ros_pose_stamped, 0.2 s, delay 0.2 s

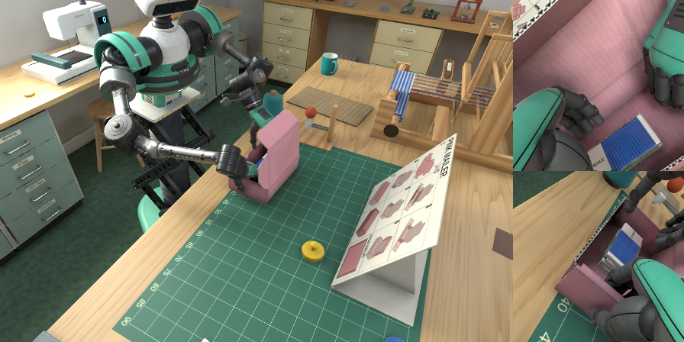R 557 -260 909, -1 0 -100, -11 99 0, 3, tips 15 50 122, 20 68 125, 4 68 125, -13 66 121, -28 88 110. L 545 -119 973, 2 -5 -100, -100 10 -2, 54, tips 15 -11 124, 21 -80 126, 3 -80 125, -12 -80 122, -28 -78 110. Base. Camera 979 -888 1615, -39 66 -64, 85 53 3
right_pose: {position: {x: 0.5573, y: -0.2597, z: 0.9092}, orientation: {x: 0.056, y: -0.998, z: -0.001, w: 0.003}}
right_gripper: {position: 0.0031}
right_thumb: {thumb_x: 0.0147, thumb_y: 0.0499, thumb_z: 0.1224}
right_index: {index_x: 0.0200, index_y: 0.0685, index_z: 0.1249}
right_middle: {middle_x: 0.0035, middle_y: 0.0675, middle_z: 0.1248}
right_ring: {ring_x: -0.0126, ring_y: 0.0656, ring_z: 0.1207}
right_little: {little_x: -0.0279, little_y: 0.0883, little_z: 0.1095}
left_pose: {position: {x: 0.5452, y: -0.1187, z: 0.9729}, orientation: {x: 0.672, y: -0.740, z: 0.025, w: 0.013}}
left_gripper: {position: 0.0544}
left_thumb: {thumb_x: 0.0152, thumb_y: -0.0108, thumb_z: 0.1244}
left_index: {index_x: 0.0206, index_y: -0.0805, index_z: 0.1256}
left_middle: {middle_x: 0.0032, middle_y: -0.0800, middle_z: 0.1248}
left_ring: {ring_x: -0.0116, ring_y: -0.0802, ring_z: 0.1217}
left_little: {little_x: -0.0279, little_y: -0.0780, little_z: 0.1096}
base: {forward: 0.0000, left: 0.0000, turn_left: 0.000}

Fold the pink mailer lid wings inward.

right_pose: {position: {x: 0.5573, y: -0.2594, z: 0.9093}, orientation: {x: 0.055, y: -0.998, z: -0.001, w: 0.003}}
right_gripper: {position: 0.0000}
right_thumb: {thumb_x: 0.0182, thumb_y: 0.0835, thumb_z: 0.0999}
right_index: {index_x: 0.0203, index_y: 0.0449, index_z: 0.1166}
right_middle: {middle_x: 0.0035, middle_y: 0.0604, middle_z: 0.1226}
right_ring: {ring_x: -0.0121, ring_y: 0.0589, ring_z: 0.1187}
right_little: {little_x: -0.0276, little_y: 0.0883, little_z: 0.1096}
left_pose: {position: {x: 0.5292, y: -0.0974, z: 0.9852}, orientation: {x: 0.558, y: -0.830, z: 0.017, w: 0.009}}
left_gripper: {position: 0.0585}
left_thumb: {thumb_x: 0.0152, thumb_y: -0.0100, thumb_z: 0.1244}
left_index: {index_x: 0.0206, index_y: -0.0839, index_z: 0.1255}
left_middle: {middle_x: 0.0042, middle_y: -0.0838, middle_z: 0.1258}
left_ring: {ring_x: -0.0126, ring_y: -0.0842, ring_z: 0.1217}
left_little: {little_x: -0.0277, little_y: -0.0864, little_z: 0.1096}
base: {forward: -0.0001, left: 0.0000, turn_left: 0.000}
